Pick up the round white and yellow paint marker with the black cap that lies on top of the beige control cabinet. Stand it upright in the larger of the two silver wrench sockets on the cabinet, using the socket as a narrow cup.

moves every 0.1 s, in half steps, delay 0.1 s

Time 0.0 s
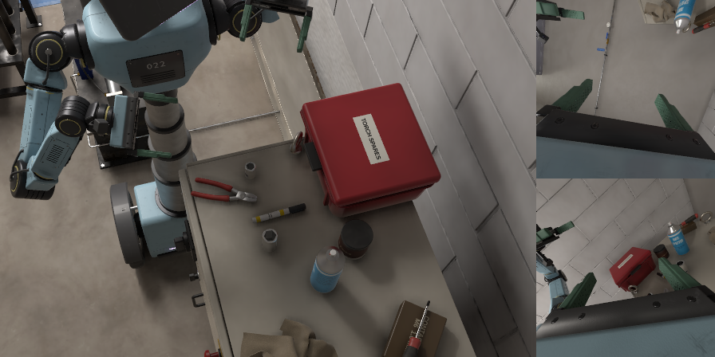C563 R457812441599508493490544411110e364870437 L508770469480529406598499479110e560797567

hold
R500504500 L500504500
R500514500e500514500 L500514500e500514500
R500528500e502528499 L500528500e500530500
R500542500e500542500 L500542500e500542500
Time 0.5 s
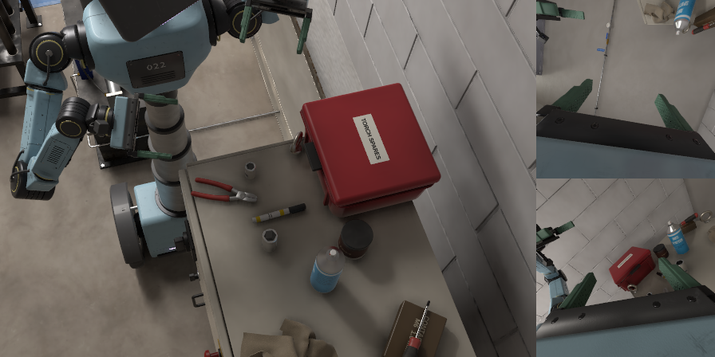C563 R457814441599508493490544411110e364872437 L508773469480529406598499479110e560798567

R500550500e497550505 L500552500e503548500
R500550500e495548507 L500550500e504548499
R500544500e497542503 L500544500e502542499
R500542500e500540500 L500540500e500540500
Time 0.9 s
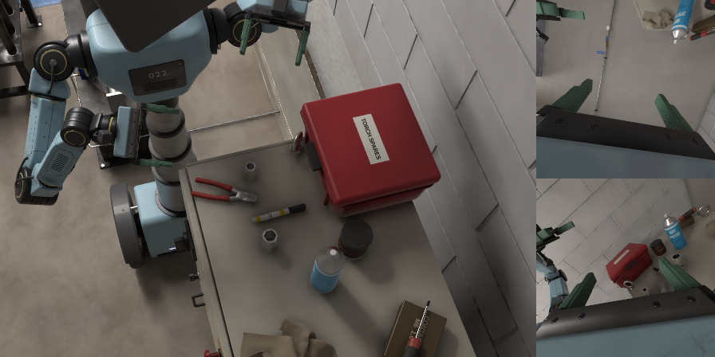C563 R457825441599508493490544411110e363884438 L508784469480529406598499479110e561811566

R500540500e502540499 L500540500e500540500
R500538500e502540499 L500538500e500538500
R500538500e502538499 L500538500e498538501
R500540500e502540499 L500540500e498540501
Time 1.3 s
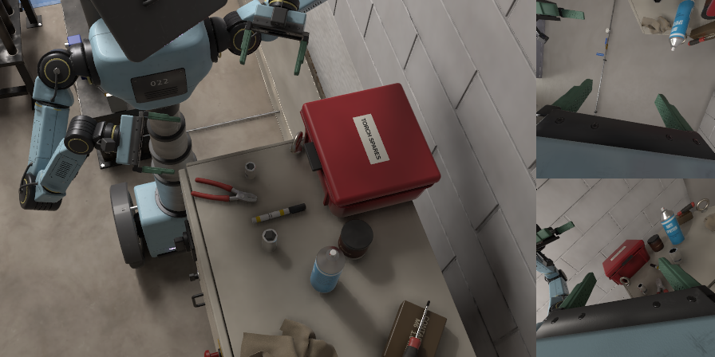C563 R457833441599508493490544411110e363890438 L508792469480529406598499479110e561817566

R500540500e500540500 L500540500e500540500
R500538500e500538500 L500538500e500538500
R500536500e500534497 L500534500e498536501
R500526500e505528490 L500526500e494530502
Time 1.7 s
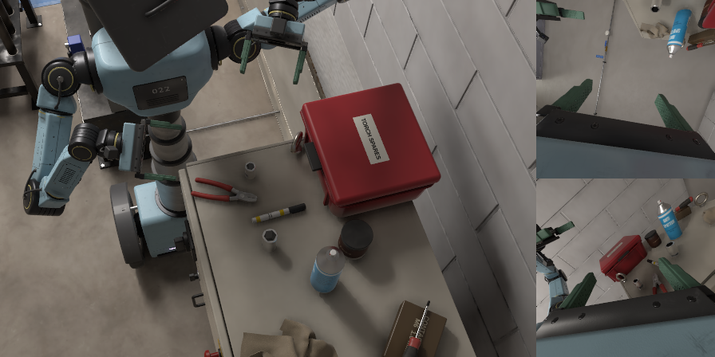C563 R457841441599508493490544411110e363899438 L508800469480529406598499479110e561826566

R500514500 L500514500
R500502500
hold
hold
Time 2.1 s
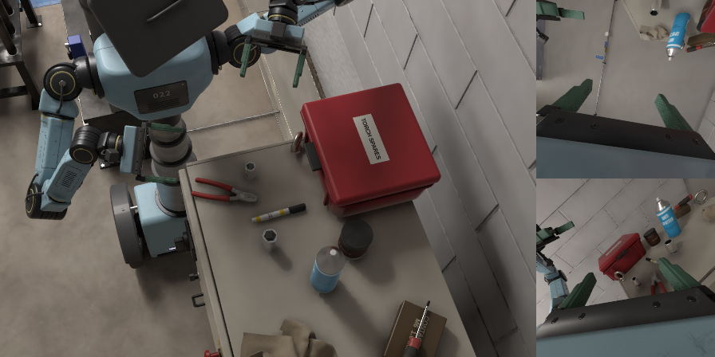C563 R457844441599508493490544411110e364903437 L508803469480529406598499479110e560829567

hold
L495506491503504497500
L487514482508510493500
L481522472512516489500
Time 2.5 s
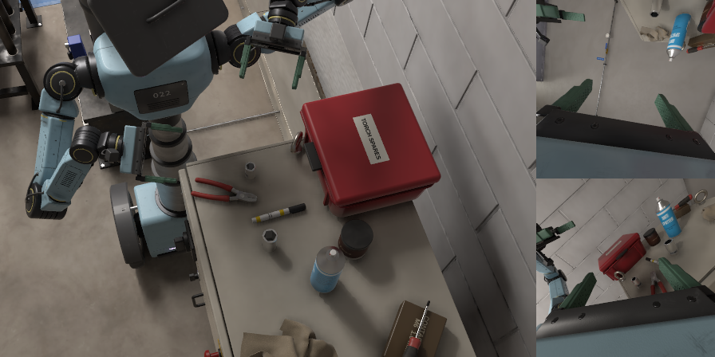C563 R457844441599508493490544411110e364903437 L508804468479531407597498477110e560829566

L476528463517520486495
L477534459520522483500
L480536456521524482490
L484538458521526482500
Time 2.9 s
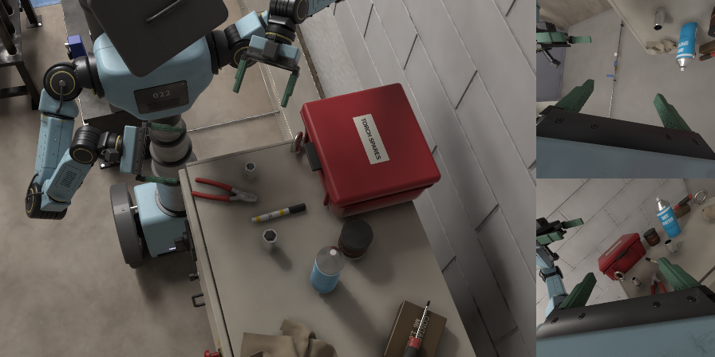C563 R457844441599508493490544411110e364903437 L503810460470545416592491462100e558821562

L489538460520526483492
L495538461520524483500
L501540462520524480491
L505542463520526480500
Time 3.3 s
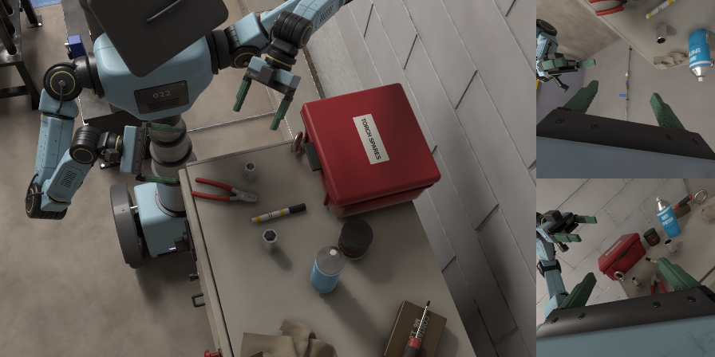C563 R457844441599508493490544411110e364903437 L501818451463562431582487444085e555813551

L511546464521526482490
L517548464521524482500
L521550466520524483490
L528554468520524483500
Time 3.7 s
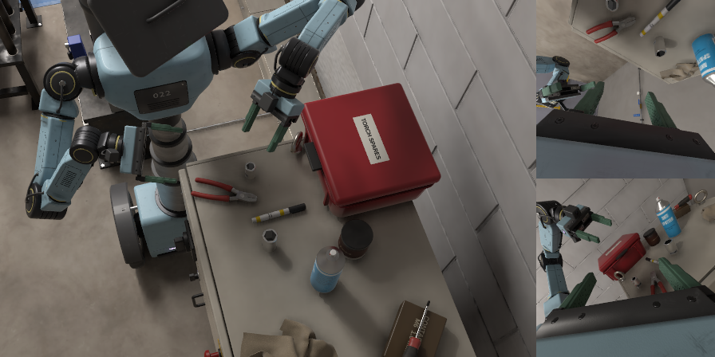C563 R457844441599508493490544411110e364903437 L503828443461577450567486427066e553808538

L535560467521524482492
L540566467521524482500
L545574469521524482500
L546584470518524481500
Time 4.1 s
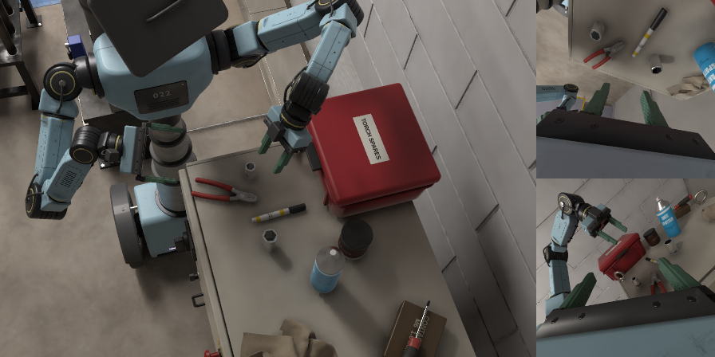C563 R457844441599508493490544411110e364903437 L511841436465589470551491414054e552808525

L546592473517522483500
L541596474515518487500e505530448
L534598475512514489503
L523596477508510491500
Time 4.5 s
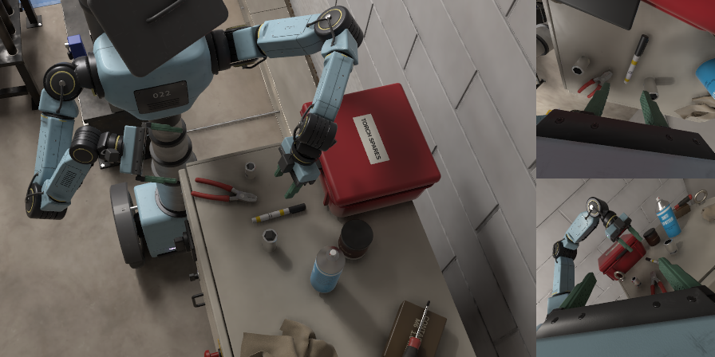C563 R457844441599508493490544411110e364903437 L521864429472595488535498406057e552814509

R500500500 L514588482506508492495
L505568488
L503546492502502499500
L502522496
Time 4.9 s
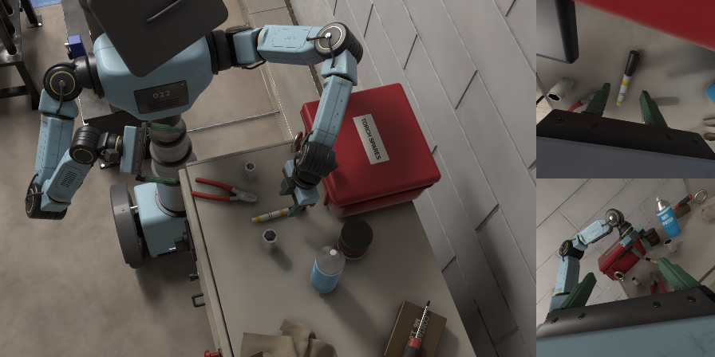C563 R457844441599508493490544411110e364903437 L523879426475596492531500405052e552817504

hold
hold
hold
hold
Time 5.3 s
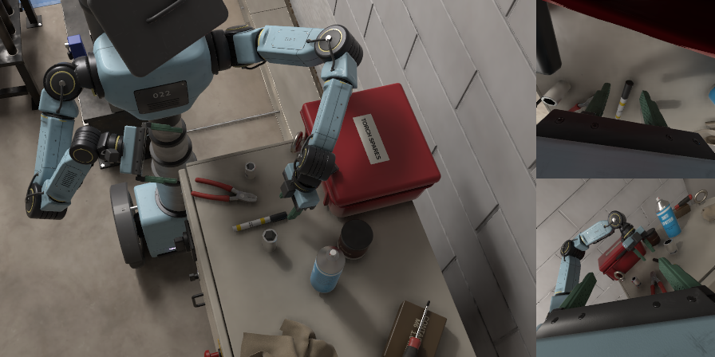C563 R457844441599508493490544411110e364903437 L523880426475596492531500405052e552818503

L488500495500500500490
L474502488500500503500
L456510480496500514500
L448520477493500522500
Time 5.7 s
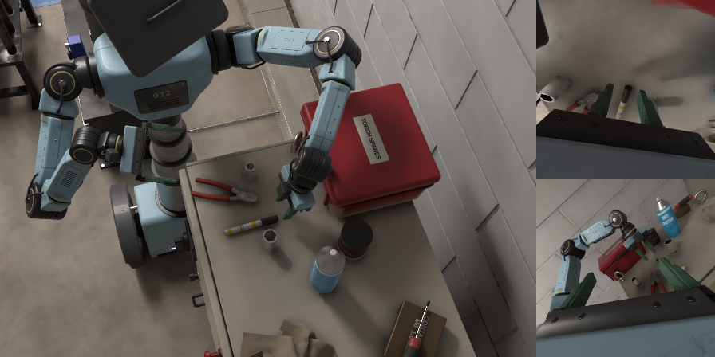C563 R457844441599508493490544411110e364903437 L517881423471595491531500405042e551819501

L460530485493500519500
L475534493496500511500
L486530496
L493520498
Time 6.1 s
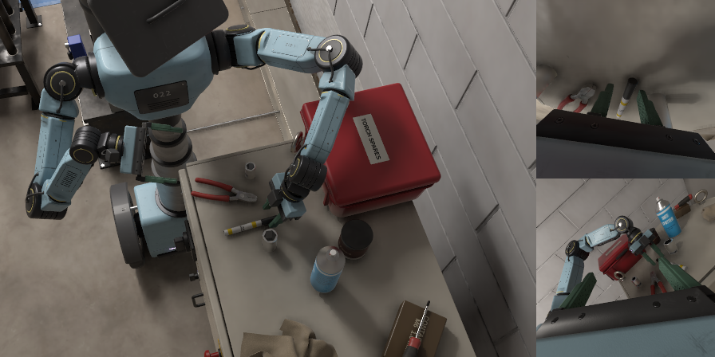C563 R457844441599508493490544411110e364903437 L511887421462592488531500405042e552822499

L499510498
L500504500
hold
L500500500500502500460
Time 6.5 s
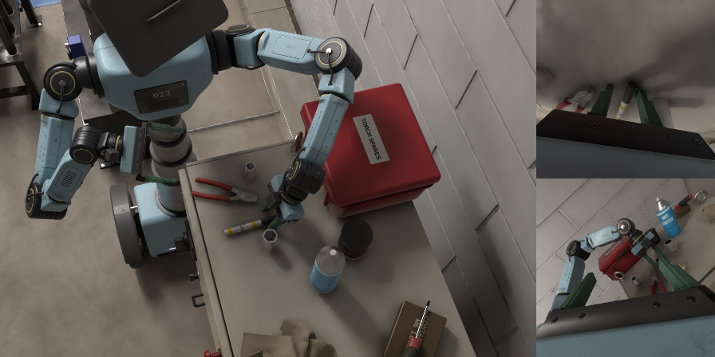C563 R457844441599508493490544411110e364903437 L511889421462592488531500405042e552823498

L500500500498502501460
L500500500498500501462
hold
hold
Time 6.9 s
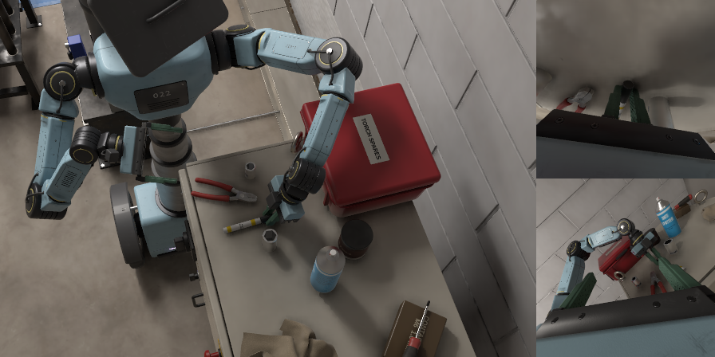C563 R457844441599508493490544411110e364903437 L511889421461591488530500405017e552823498

hold
L500498500
L500486500499504496500
L502474499496508493500
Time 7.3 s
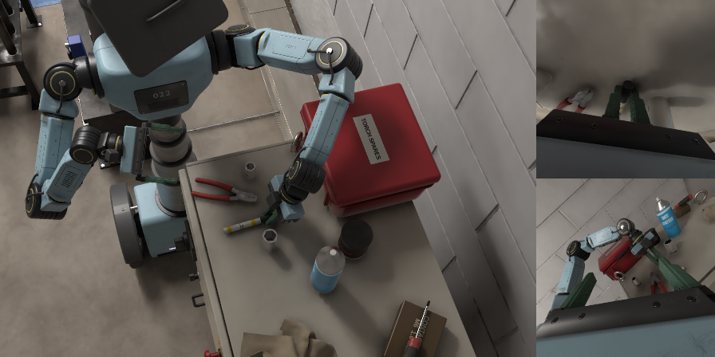C563 R457844441599508493490544411110e364903437 L511889421462592488530500405016e552823498

L502472499491514487500
L502476499487520482500
L502478499484524479500
L502482499484526479500e497488508
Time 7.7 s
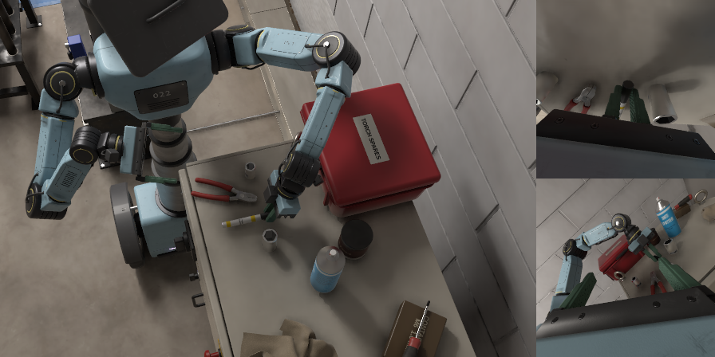C563 R457844441599508493490544411110e364903437 L511883421470594485518490402016e550819499

L503482500484524479500
L504480499484524479500
L503476497483524480500
L502474496483524480500e501492513
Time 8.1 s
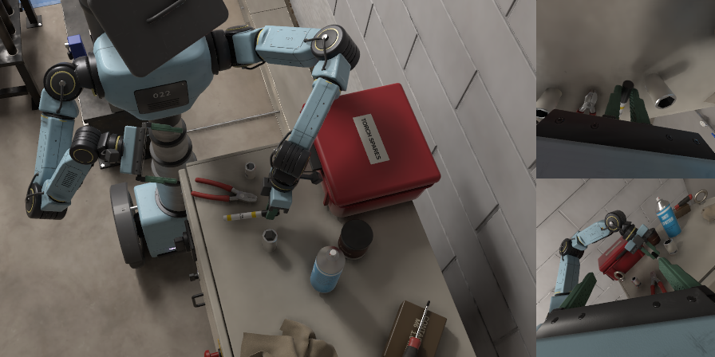C563 R457844441599508493490544411110e364903437 L512879420482596478496477403016e549816501

L503472497484524479500e508500512
L504472499484522479500e505498512
L503478497487518485500
L500484497489514488500
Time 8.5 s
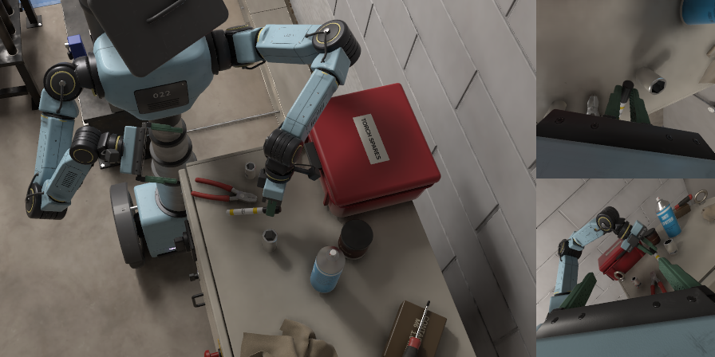C563 R457844441599508493490544411110e364903437 L513873420492594468476467409016e550815504

L502490499495508494500
hold
L502500499500500500500
hold
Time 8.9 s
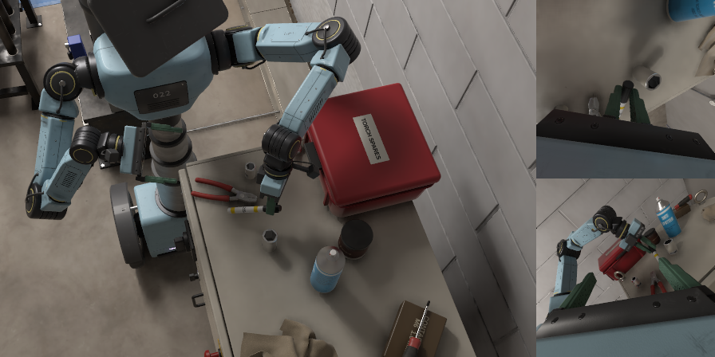C563 R457844441599508493490544411110e364903437 L513871420494594465470465411016e550814505

hold
L500496500496504495500
L502488499492510491500
L503478497488516486500
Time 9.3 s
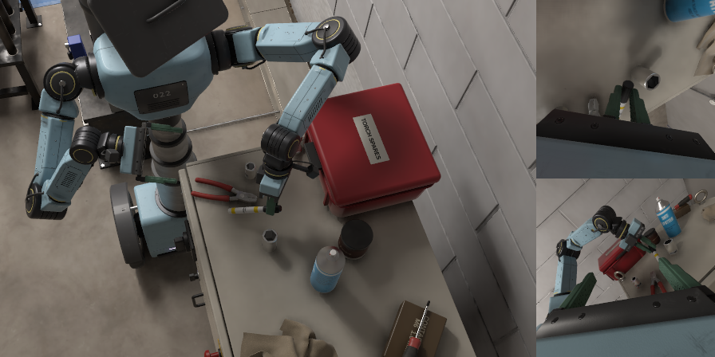C563 R457844441599508493490544411110e364903437 L513871419495593464467464413016e550814505

L503472495486520483500
L503468495484522479500
L503468495483522478500
L503466492482524479500
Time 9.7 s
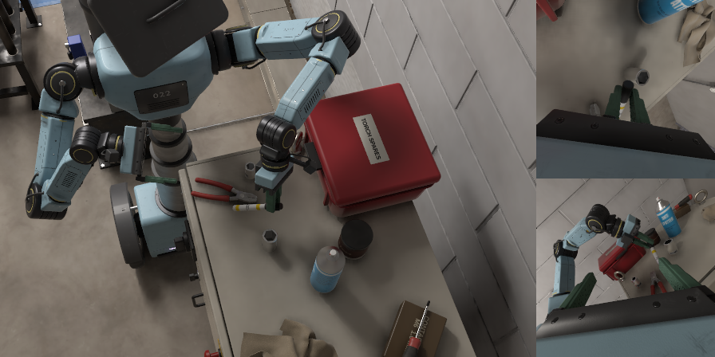C563 R457844441599508493490544411110e364903437 L514864418502589454449461423016e550812508

L503466492482524479500
L505466490482522479500
L502464490482522479500
L501464489482522479500
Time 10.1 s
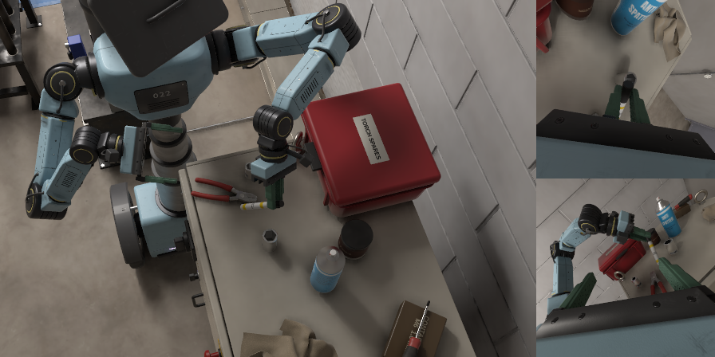C563 R457844441599508493490544411110e364903437 L514857416506581441431461439016e550810512

L502464487483522478500
L501462486482522476500
L500462484480522477500e505502509
L498464483480520477500e507504508
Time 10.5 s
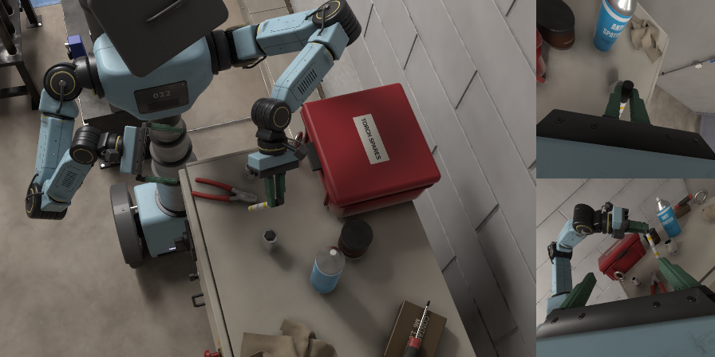C563 R457844441599508493490544411110e364903437 L514849414508570430416467457016e550809515

L500464482482520479500
L498466480482522476500
L496468480482522476500
L494472478482522476500
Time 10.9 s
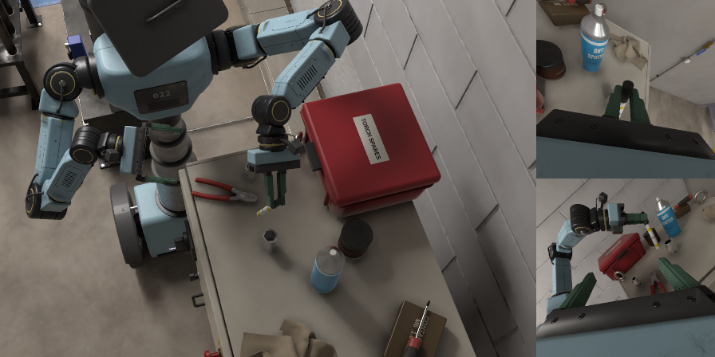C563 R457844441599508493490544411110e364903437 L514841410507559419406478475016e551809517

L493476477482520476500
L495486476483520478500
L493496477484518479500
L497504484487514485500
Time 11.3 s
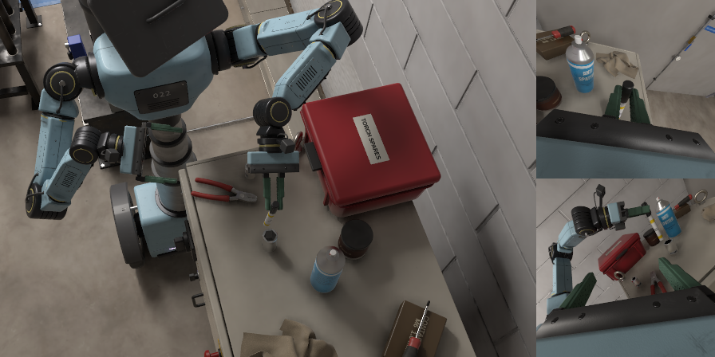C563 R457844441599508493490544411110e364903437 L513837404504547412401493492016e551810516

L498510489491510489500
hold
L499502498499502498500
hold
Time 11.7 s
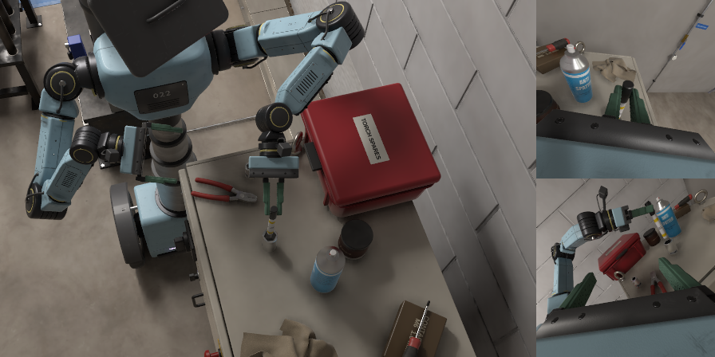C563 R457844441599508493490544411110e364903437 L512838402501541409400499498016e552811515

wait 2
L501502502
L501506502
L500514500
L500524500
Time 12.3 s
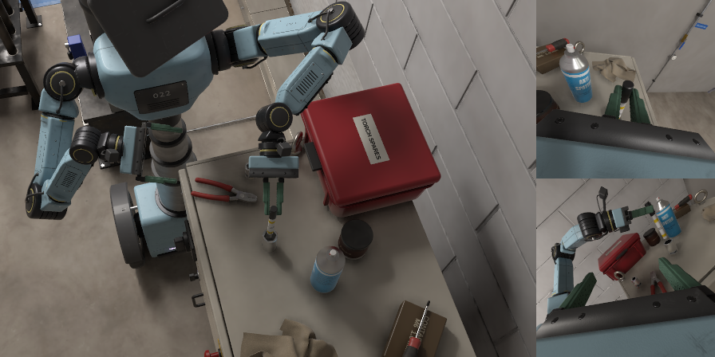C563 R457844441599508493490544411110e364903437 L512839403501541409400499499016e553812515

L500530500
L500534500
L500538500e511520488
L500542500e511522488
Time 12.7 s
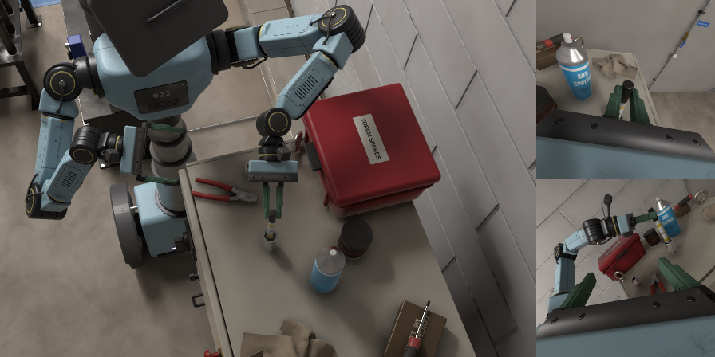C563 R457844441599508493490544411110e364903437 L512845403501541409400499499016e554814514

L500538500e509520489
L500534500e508516491
L500526500e505512493
L500518500e503510495
